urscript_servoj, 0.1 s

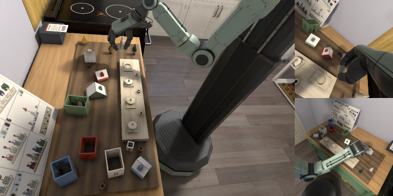R joints 55 9 113 20 -89 -29, 436 -363 140, 0 -1 -100, 93 -36 1, 28, tips 19 32 149, 31 78 150, 8 79 149, -14 52 68. Torso joints 755. Base. Camera 765 324 695, -41 -47 -78, -86 49 15
servoj([0.9616, 0.1485, 1.9739, 0.3420, -1.5552, -0.5009])
rq_move(194)
set_thumb([0.019, 0.032, 0.149])
set_index([0.031, 0.078, 0.150])
set_middle([0.008, 0.079, 0.149])
set_ring([-0.014, 0.052, 0.068])
set_torso([0.755])
set_base([0.000, 0.000, 0.0000])

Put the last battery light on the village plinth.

servoj([0.9402, 0.0598, 2.0559, 0.3225, -1.5498, -0.4667])
rq_move(227)
set_thumb([0.020, 0.043, 0.146])
set_index([0.030, 0.073, 0.149])
set_middle([0.008, 0.075, 0.148])
set_ring([-0.013, 0.051, 0.068])
